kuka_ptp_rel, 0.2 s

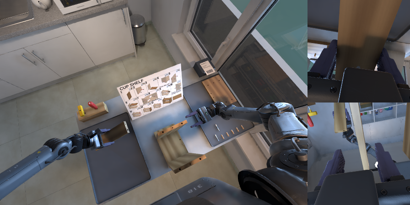R joints 20 51 -92 54 20 87 -141, 263 -293 150, 0 100 0, -100 0 0, 56. L joints 66 52 -120 95 -21 8 -143, 376 198 141, 0 -55 -84, 100 -1 1, 70. Torso joints 660. Base. Camera 209 -21 965, 30 -13 -94, -40 -92 0

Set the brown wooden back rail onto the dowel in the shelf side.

L: PTP_REL {A1 -2.22, A2 2.66, A3 0.89, A4 1.41, A5 4.22, A6 5.21, A7 -1.57}
L: GRIP(59.7)
